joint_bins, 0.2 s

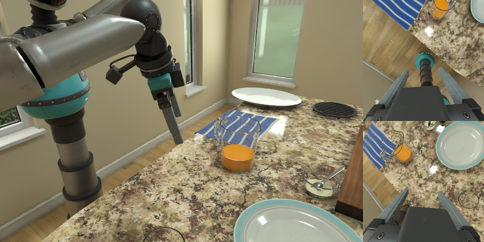R joints 32 88 -15 120 -80 87 -142, 342 -310 247, 24 21 -95, -8 -97 -24, 80. L joints 121 23 -81 110 125 -99 92, 268 4 366, 0 0 -100, 0 -100 0, 80. Torso joints 357. Camera 299 -811 488, 9 90 -42, 99 -12 -3

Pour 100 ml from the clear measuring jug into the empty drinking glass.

192 111 56 130 111 113 130 255 130 127 130 124 131 125 127 255 122
